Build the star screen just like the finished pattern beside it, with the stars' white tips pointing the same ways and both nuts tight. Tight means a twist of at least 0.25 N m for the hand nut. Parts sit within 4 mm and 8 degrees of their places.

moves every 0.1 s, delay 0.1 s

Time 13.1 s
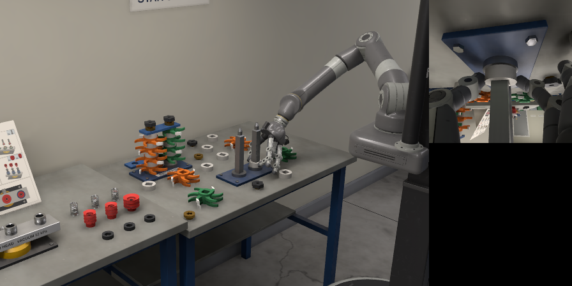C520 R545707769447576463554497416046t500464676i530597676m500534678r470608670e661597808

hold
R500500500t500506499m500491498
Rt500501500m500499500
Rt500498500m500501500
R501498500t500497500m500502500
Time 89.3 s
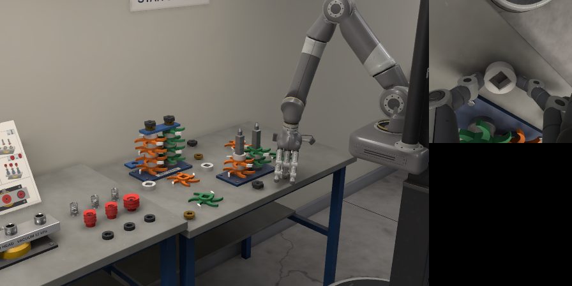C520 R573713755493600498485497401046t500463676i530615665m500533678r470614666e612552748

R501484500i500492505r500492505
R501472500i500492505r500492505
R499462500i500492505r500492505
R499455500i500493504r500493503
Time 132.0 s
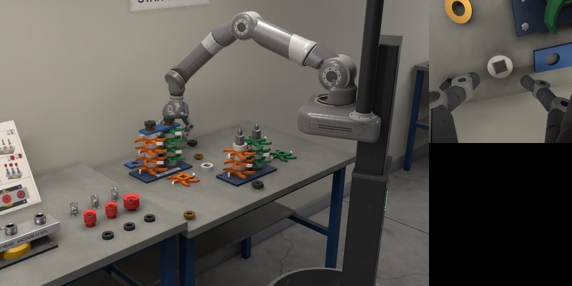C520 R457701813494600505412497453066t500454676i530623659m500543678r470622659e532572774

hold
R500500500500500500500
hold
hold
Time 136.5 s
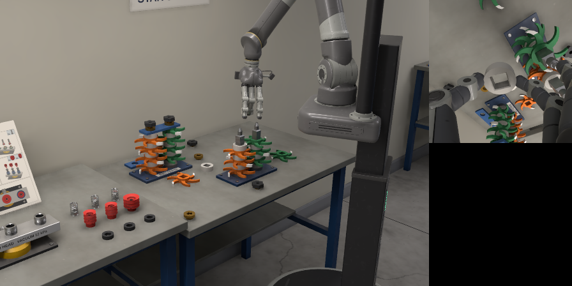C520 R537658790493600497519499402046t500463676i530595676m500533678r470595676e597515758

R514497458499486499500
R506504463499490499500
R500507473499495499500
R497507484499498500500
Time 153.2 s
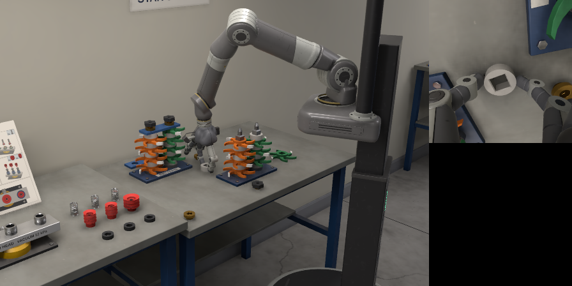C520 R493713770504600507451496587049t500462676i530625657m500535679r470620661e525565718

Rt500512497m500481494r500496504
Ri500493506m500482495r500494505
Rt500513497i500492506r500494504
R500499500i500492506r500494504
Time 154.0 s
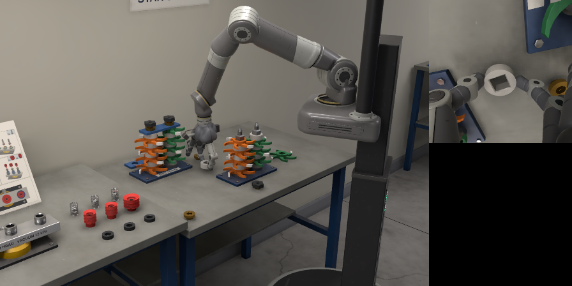C520 R493710770504600507451496587046t500463676i530610669m500533678r470609670e526563718

R501458499499500500500i500496502r500495503e517475490
R502454500i500495503r500495503
R503452499i500497502
R505450498i500497501
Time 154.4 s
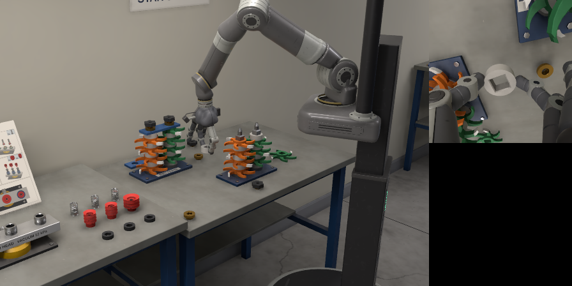C520 R494693770503600506452496587046t500463676i530603673m500533678r470601674e534551714

R510449494500501499500
R516451490i500499500
R526460484500502499500i500497501
R536470479500504498500i500496502e539473484
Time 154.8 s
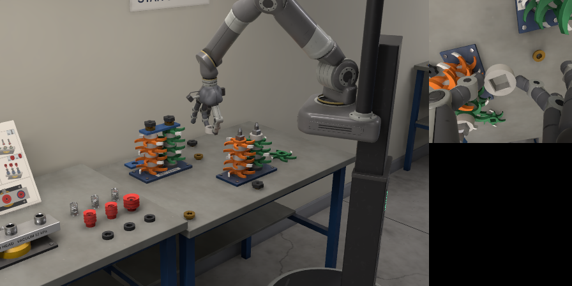C520 R499669767503600506452496588046t500463676i530600674m500533678r470599675e547537710

R541476475500507498500e542476484
R542479474499508498500i500496502e544477488
R539484477499508498500
R533490481500507499500
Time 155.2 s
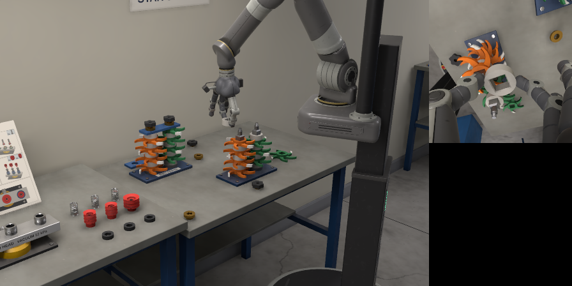C520 R517658756504600505462497592046t500463676i530596676m500533678r470599675e567525704

R522498486500505499500
R513504492500503498500
R506505497
hold
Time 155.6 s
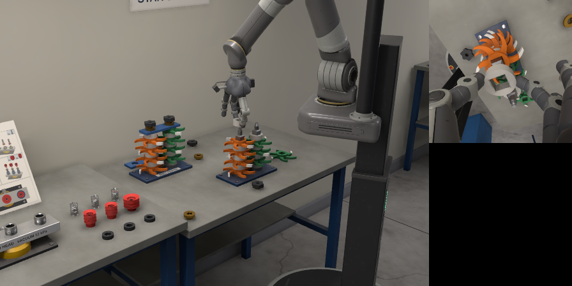C520 R525658751505600505468497595046t500463676i530595677m500533678r470599675e577520703

hold
hold
R499506500499500500500
R500513500
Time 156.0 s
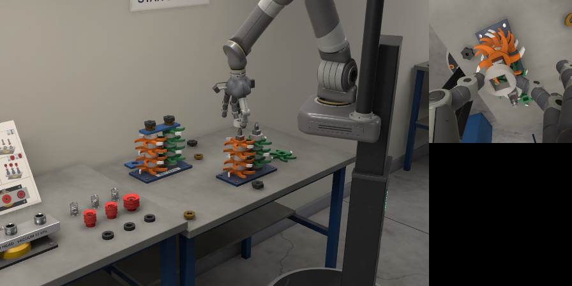C520 R526658751506600505468497595046t500463676i530595677m500533678r470599675e577520703

R500516501499500500500
R500516500
R501516500
R501514500
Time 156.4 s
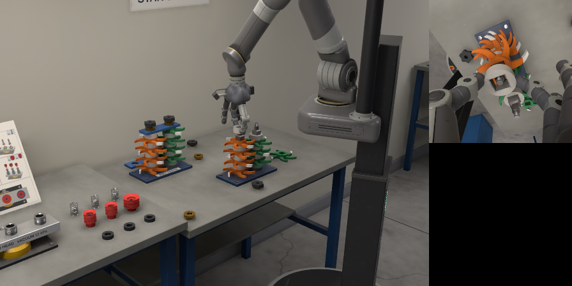C520 R525665751506600504468499595046t500463676i530595677m500533678r470599675e571523703

R500514500
R500513500
R500510500
R500506500
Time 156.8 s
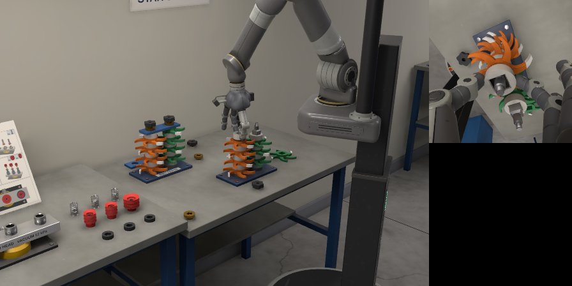C520 R526671751506600504468499595046t500463676i530595677m500533678r470599675e565526703

hold
hold
hold
R500500500t500506499m500491498
R500501500t500499500m500499500
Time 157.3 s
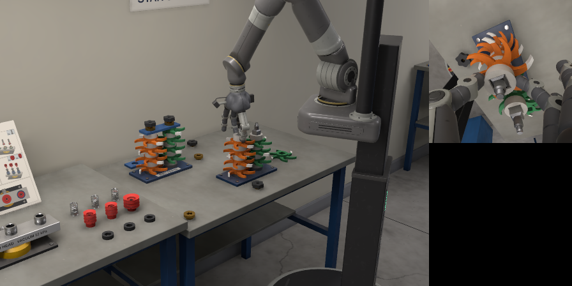C520 R526672751506600504468498595046t500463676i530595677m500533678r470599675e564527703

R500500500t500498500m500501500
R500498500t500497500m500503500
R500494500t500497500m500504500
R501489501t500494500i500509496m500506500r500507496
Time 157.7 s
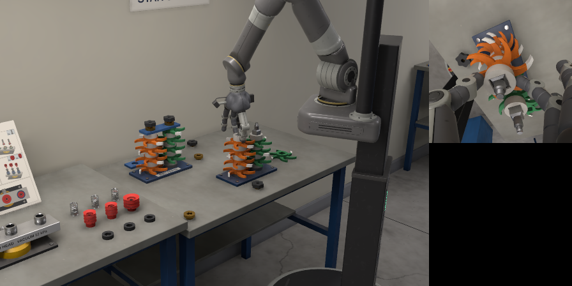C520 R525672751506600504468498595051t500461676i530595677m500535678r470599675e564527703

R505481505500499498500t500496500i500517491r500514491
R510476511501498496500i500517490m500504500r500519487
R518483521503497494500i500514491r500517487e507497498
R526493531504497491500i500511491r500513490
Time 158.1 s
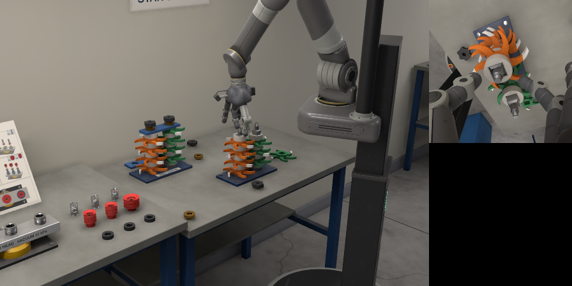C520 R528665753508600504466499594060t500457676i530609670m500540678r470611668e570523704

R530503535504497491500i500511491
R530509536504497492500i500505495r500504497
R531513536503498494500i500509492
R530516534503499495500i500509492r500501499
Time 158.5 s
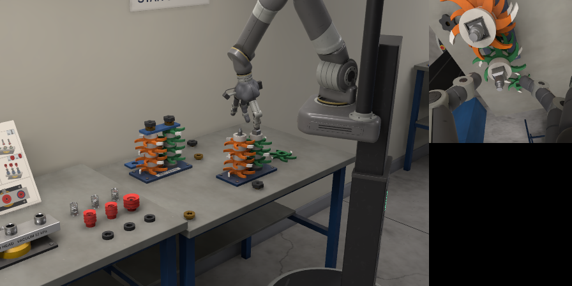C520 R538664766518598510462498593061t500457676i530617664m500541678r470623658e566525706

R530519533503499496500
R529521533i500505496
R528522532501499499500i500503497
R528524531501499499500i500501498
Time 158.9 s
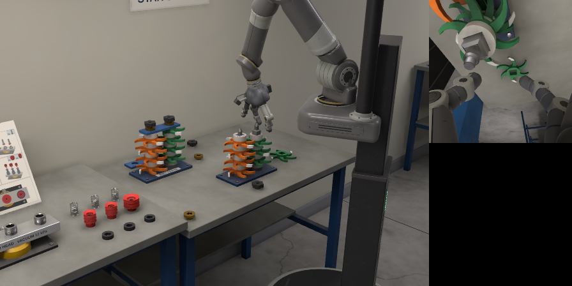C520 R553673783524596513460497592061t500457676i530623658m500541678r470625657e555529715

R527526530502499499500i500500499
R526527529
R524529528501500500500i500501500
R523531527501500500500
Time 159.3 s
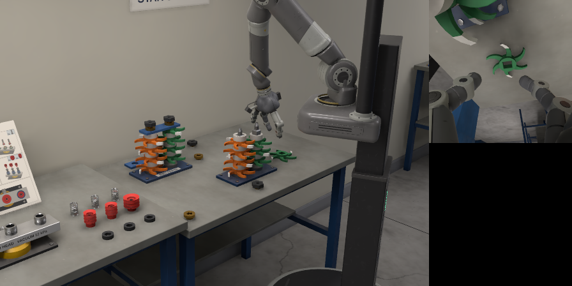C520 R565685796526595515459497591061t500457676i530624657m500541678r470625657e546535733

R518531521
R513528514
R507521507
R503514503
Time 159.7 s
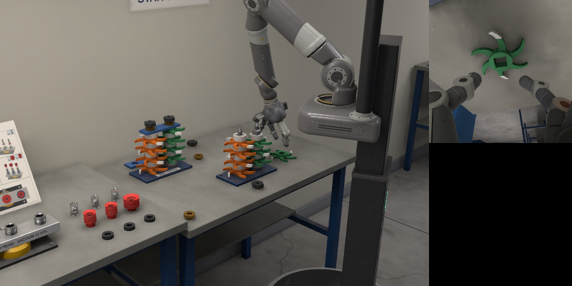C520 R573698806527595515459497591061t500457676i530625657m500541678r470625657e541544754

R501507501
hold
hold
hold
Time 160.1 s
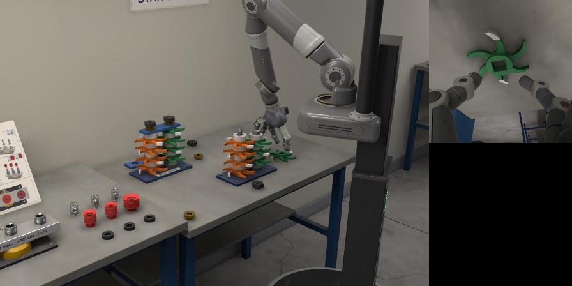C520 R574702806527595516459497591061t500457676i530625657m500541678r470625657e541546759

R500509500
R500517500
R500521501
R500520500t500504500m500496500
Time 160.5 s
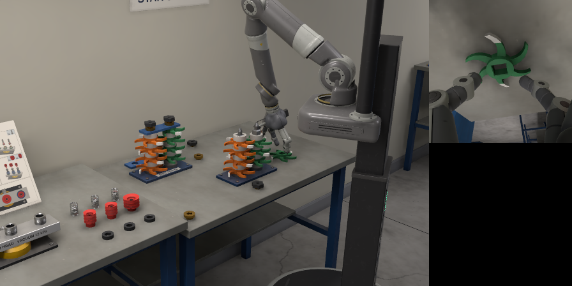C520 R574706806527595516459496591061t500457676i530625657m500541678r470625657e540549762

R500515500t500505500m500495500
R500509500
R500505500500500500500t500505500m500495500
Rt500505500m500495500
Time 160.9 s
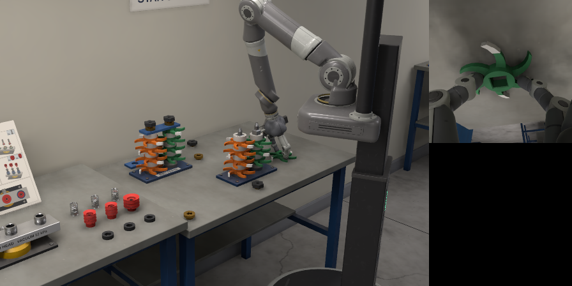C520 R574713806527595516459497591054t500460676i530625657m500537678r470625657e539554767

Rm500501500
Rt500501500m500498500
Rt500504499i500498502m500492498r500496503
Rt500507498i500494506m500486497r500493506
Rt500509498i500491508m500486497r500493506
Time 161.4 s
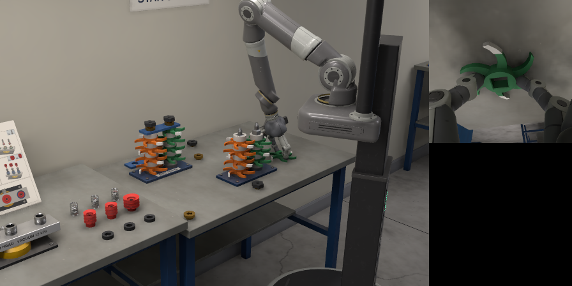C520 R574713806527595515459497591050t500462676i530624658m500535678r470623659e538554767

Rt500510498i500492507r500492506
Ri500492506r500492506
Ri500492506m500488497r500492506
R500500500t500509498i500494504r500492505
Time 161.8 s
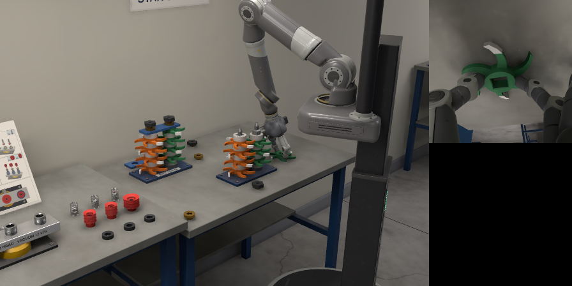C520 R574713807527595516459497591045t500464675i530613667m500532677r470614666e538554767

R500495500t500509498i500498501m500488497r500492505
R498488501m500489498r500492505
R491477504500502500500i500502499m500489498r500492505
R482468505500504500500t500508499m500489498r500492504
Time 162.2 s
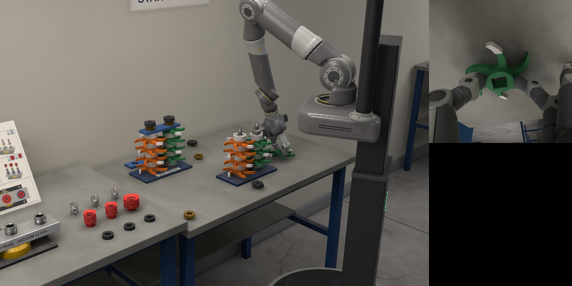C520 R574710807527595515459497591040t500466675i530604673m500530677r470604672e539552766

R473462502500509500500
R469459496500514499500e496487449
R470458491500517499500t500509498m500488497r500496501e499488451
R473458487500518499500
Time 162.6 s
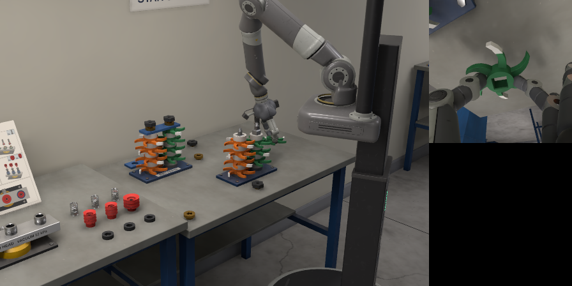C520 R562693806528595511475496597040t500467676i530607671m500530678r470597675e538545747

R476460484500519499500
R479462482500519499500
R481463482500519500500
R483464481499519500500
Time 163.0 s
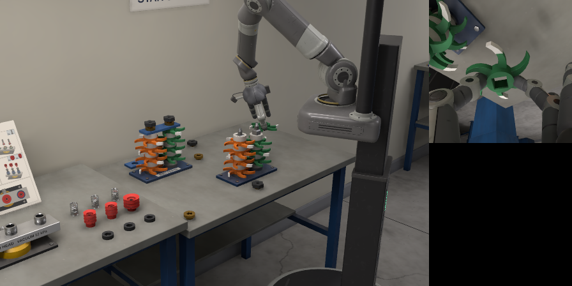C520 R552675799530595503503496600040t500467675i530607671m500530678r470594676e541540730

R486466480499519499500
R487468480499519499500
R488470479499519499500
R489473479499519499500
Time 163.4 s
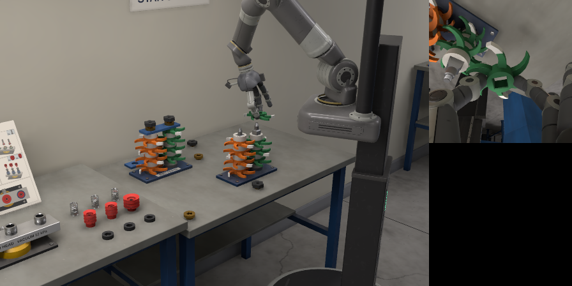C520 R546660790529595494531496595040t500467675i530607671m500530678r470594676e547534720

R491476479499519499500
R492479479500519499500
R494484479500519500500e507498486
R495489479499519500500
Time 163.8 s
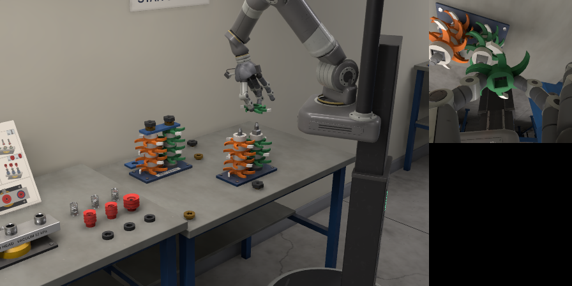C520 R542651782527595487554496584040t500467675i530607671m500530678r470594676e553531714

R498496480499518499500
R500504482499518499500
R502513485499516500500
R504519487500514500500
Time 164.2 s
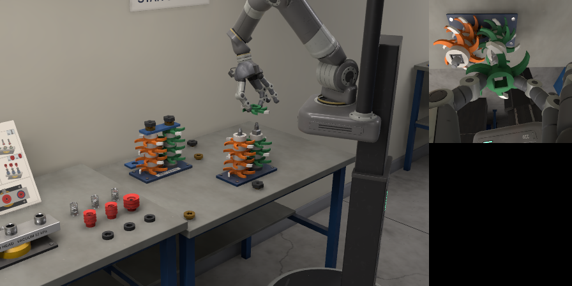C520 R541650772522595479577496563040t500467675i530607671m500530678r470594676e554531708

R504519492500510500500
R503515495500505500500
R502508498500502500500
hold
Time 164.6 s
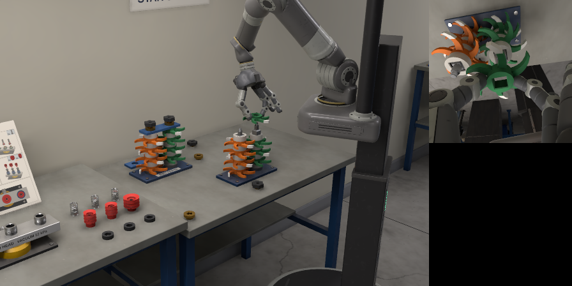C520 R542657769520595476584496553040t500467675i530607671m500530678r470594676e550535707

hold
R500500501500500501500
hold
hold
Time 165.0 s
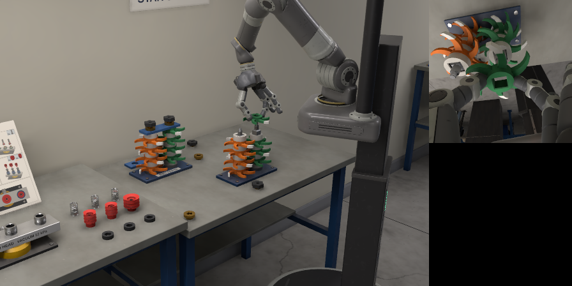C520 R543658769519595476585496553040t500467675i530607671m500530678r470594676e550535707

R500506500500500499500
R500512500501500499500
R500516501501499499500
R501517501
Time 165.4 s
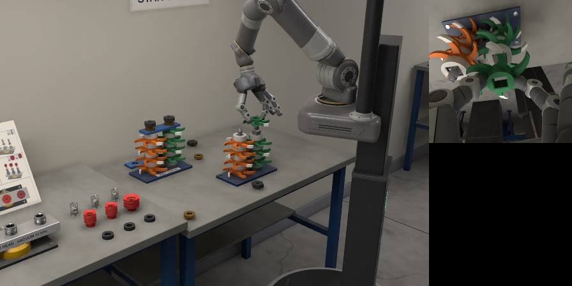C520 R543660769520595477585495553040t500467675i530607671m500530678r470594676e548537707

R501515502
R500514501501500500500
R500514500
R500513499
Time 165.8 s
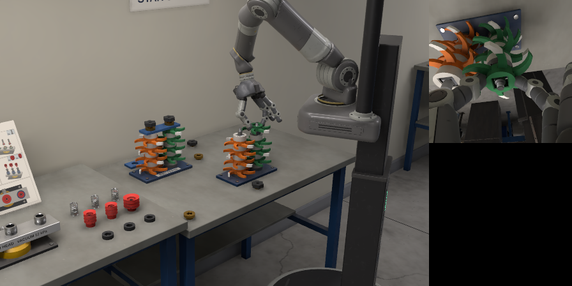C520 R543668769521595477584494553041t500467676i530607671m500531678r470594676e543542708

R500510500
R500506501
hold
hold
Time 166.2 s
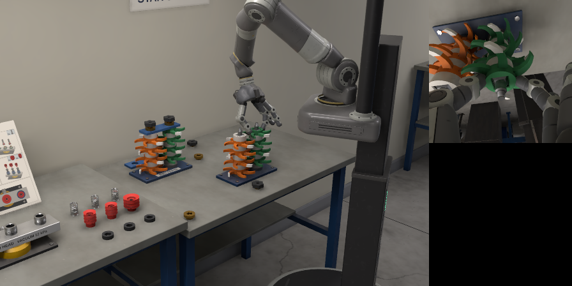C520 R543672769521595477584494553044t500466676i530607671m500533678r470594676e540544709

R500501501t500507498m500487497
Rt500503499i500501500m500495499
R500500500t500499500m500500499
R500499500t500499500m500502500
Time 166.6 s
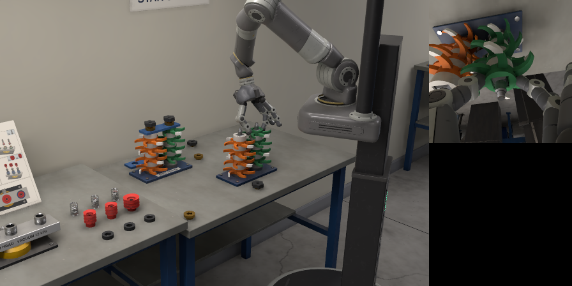C520 R543672769521595478584494553047t500464676i530607671m500535678r470594676e540544709

R500494502t500498500m500502500
R498489504t500497500i500499501m500503500
R492482512t500494500i500508494m500505500r500514493
R485477520i500512491m500504500r500517491
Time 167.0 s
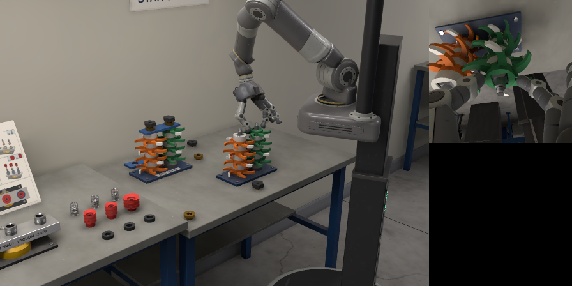C520 R542669770521595478584494553052t500462676i530608671m500538678r470594676e542543709

R477477529t500496500i500508494r500521488
R470480533t500501500i500507495m500498500r500515490e490507520
R463483529500499501500i500511491r500512491e488510517
R457485522501499502500i500509492r500509493e490509513
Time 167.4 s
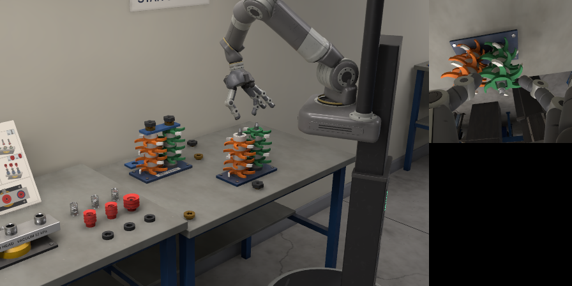C520 R531659783521595478584494553058t500458676i530615665m500540678r470616663e540543715

R454488517503498503500i500508493r500507495
R453492514505496505500
R451494513506495507500
R453496513506495508500
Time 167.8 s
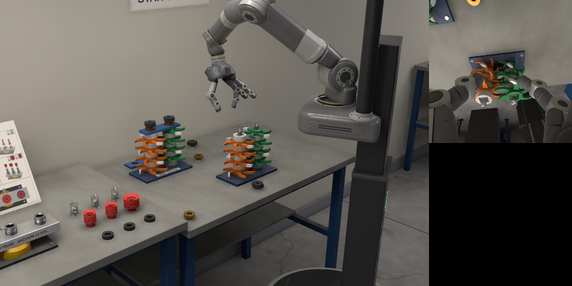C520 R513655790518597483582495556055t500460676i530624657m500538678r470625657e536547719

R458498511506495508500
R464499509506496508500
R474499506504497506500
R483500504503498504500
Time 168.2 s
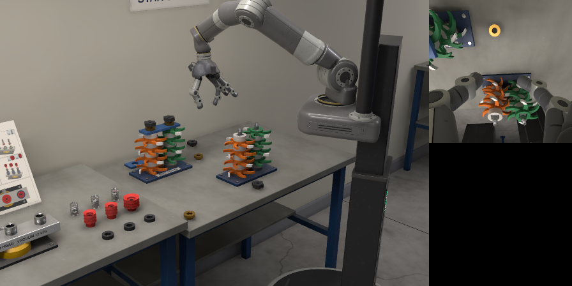C520 R492653795508599493578499562055t500460676i530625657m500538678r470625657e533550720

R492500503502499503500
R498500501
hold
hold
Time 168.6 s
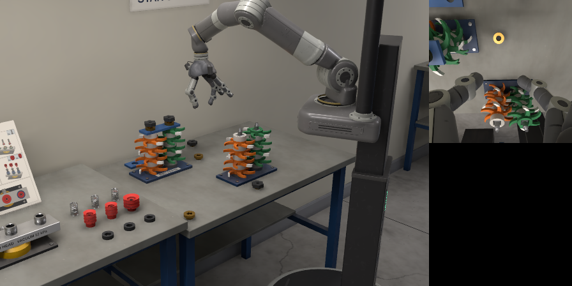C520 R489653796505600495577500563055t500460676i530625657m500538678r470625657e533551720

B504500500
B514500500
B523500498
B523500493
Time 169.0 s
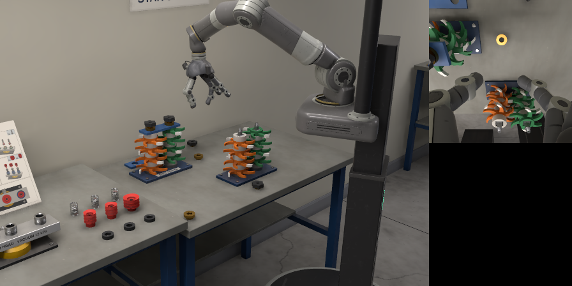C520 R485653795504600495576500565055t500460676i530625657m500538678r470625657e531551719

B513500492
hold
hold
hold
